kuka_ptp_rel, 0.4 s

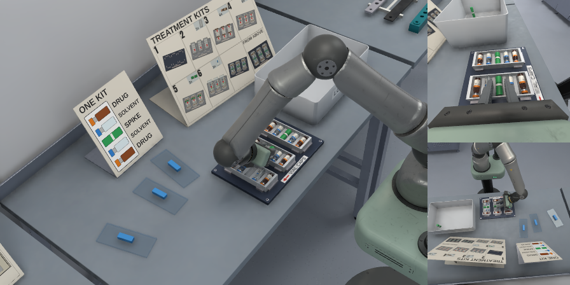R joints -29 43 10 105 -47 77 156, 458 129 45, 2 -78 -63, -100 -3 0, 24. Torso joints 525. Camera -238 1083 1312, 48 -50 -72, -77 -64 -6

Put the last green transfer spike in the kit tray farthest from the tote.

PTP_REL {A1 0.70, A2 -3.67, A3 -0.05, A4 0.51, A5 1.05, A6 1.45, A7 -2.41}
GRIP(28.4)
